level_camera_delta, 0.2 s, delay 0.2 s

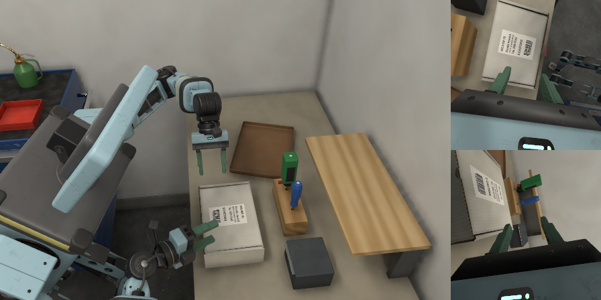R -54 853 602, 81 15 57, 17 -98 2, 60. L -57 845 831, 6 86 -50, -99 0 -11, 60. Base. Camera 1788, -1 68 74, 100 2 0

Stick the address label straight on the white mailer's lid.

done
